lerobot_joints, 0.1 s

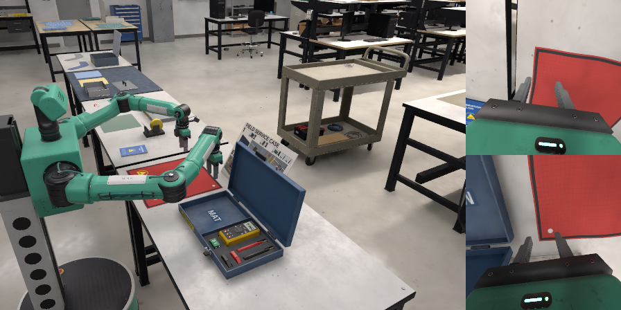R joints 90 26 -80 73 -93 100 38, 706 -151 83, -1 0 -100, -16 99 0, 48. L joints 102 33 -98 84 -80 90 54, 667 178 82, -1 0 -100, 7 -100 0, 50. Torso joints 505. Base. Camera 175 -1498 942, 38 80 -46, 91 -42 2
{"right_j1.pos": 90.4, "right_j2.pos": 25.7, "right_j3.pos": -79.7, "right_j4.pos": 73.1, "right_j5.pos": -92.6, "right_j6.pos": 100.1, "right_j7.pos": 37.9, "right_grip.pos": 43, "left_j1.pos": 101.5, "left_j2.pos": 32.8, "left_j3.pos": -97.6, "left_j4.pos": 83.6, "left_j5.pos": -80.0, "left_j6.pos": 89.9, "left_j7.pos": 54.4, "left_grip.pos": 46, "t1.pos": 505.3, "forward.pos": 0.0, "left.pos": 0.0, "turn_left.pos": 0.0}

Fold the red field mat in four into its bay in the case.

{"right_j1.pos": 90.1, "right_j2.pos": 22.2, "right_j3.pos": -80.3, "right_j4.pos": 69.1, "right_j5.pos": -93.9, "right_j6.pos": 98.8, "right_j7.pos": 40.7, "right_grip.pos": 43, "left_j1.pos": 100.8, "left_j2.pos": 30.3, "left_j3.pos": -98.3, "left_j4.pos": 78.4, "left_j5.pos": -80.5, "left_j6.pos": 88.9, "left_j7.pos": 51.6, "left_grip.pos": 46, "t1.pos": 508.2, "forward.pos": 0.1, "left.pos": 0.1, "turn_left.pos": 0.0}
